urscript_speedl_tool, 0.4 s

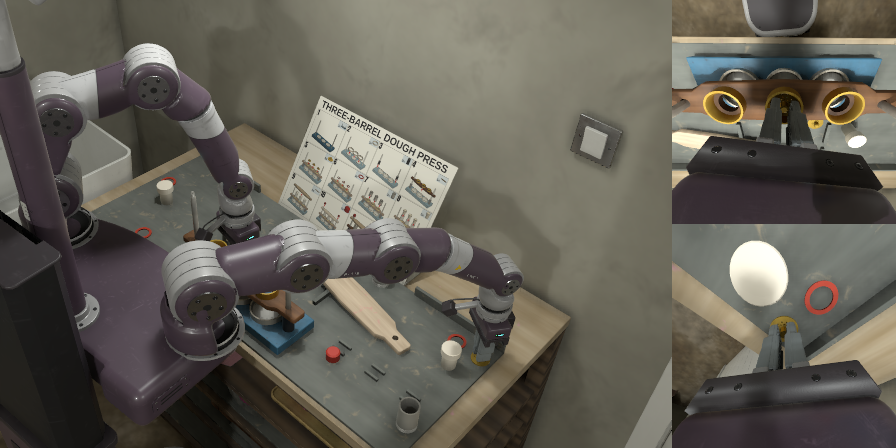R 350 1194 999, 0 100 0, -20 0 98, 10. L -160 1098 1145, 0 100 0, -60 0 80, 13. Base. Camera 1226, 3 65 76, 100 -4 0

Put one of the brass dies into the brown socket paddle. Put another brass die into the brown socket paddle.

speedl(in_tool([0.004, -0.001, -0.063, 0.00, 0.00, 0.00]), a=5) # right
rq_move(234) # right
speedl(in_tool([-0.004, 0.002, -0.051, 0.00, 0.00, -0.04]), a=5) # left
rq_move(219) # left
set_base([0.000, 0.000, 0.000])
